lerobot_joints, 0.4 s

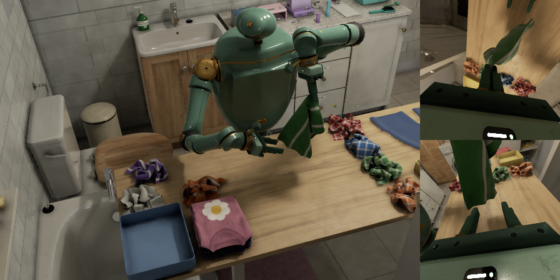R joints 56 27 -23 97 127 -98 -18, 541 -79 188, 1 91 -41, 100 0 4, 50. L joints 139 16 -92 84 145 -122 21, 533 61 371, 34 9 -94, -94 0 -34, 3. Torso joints 236. Base. Camera 1736 -585 1243, -77 16 -62, 26 96 -7
{"right_j1.pos": 55.9, "right_j2.pos": 27.2, "right_j3.pos": -23.5, "right_j4.pos": 96.8, "right_j5.pos": 127.2, "right_j6.pos": -97.9, "right_j7.pos": -18.0, "right_grip.pos": 46, "left_j1.pos": 138.5, "left_j2.pos": 16.0, "left_j3.pos": -91.7, "left_j4.pos": 84.1, "left_j5.pos": 145.4, "left_j6.pos": -122.5, "left_j7.pos": 20.6, "left_grip.pos": 3, "t1.pos": 236.2, "forward.pos": 0.0, "left.pos": 0.0, "turn_left.pos": 0.0}

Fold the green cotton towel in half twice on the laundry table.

{"right_j1.pos": 55.9, "right_j2.pos": 27.2, "right_j3.pos": -23.5, "right_j4.pos": 96.8, "right_j5.pos": 127.2, "right_j6.pos": -97.9, "right_j7.pos": -18.0, "right_grip.pos": 46, "left_j1.pos": 138.5, "left_j2.pos": 16.0, "left_j3.pos": -91.7, "left_j4.pos": 84.1, "left_j5.pos": 145.4, "left_j6.pos": -122.5, "left_j7.pos": 20.6, "left_grip.pos": 3, "t1.pos": 236.2, "forward.pos": 0.0, "left.pos": 0.0, "turn_left.pos": 0.0}
